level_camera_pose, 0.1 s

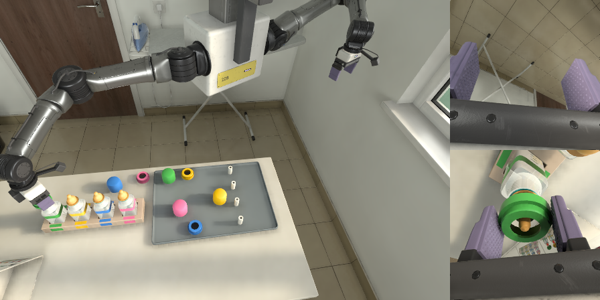R -569 777 427, 0 100 0, 80 0 -59, 54. L 521 571 946, 0 100 0, -80 0 -60, 94. Base. Camera 940, 4 76 65, 100 -5 0
R358694357500600500580500441054 L630643487500600500420500440094 B500500500

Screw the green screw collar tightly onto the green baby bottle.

R358700357500600500580500441048 L630643486
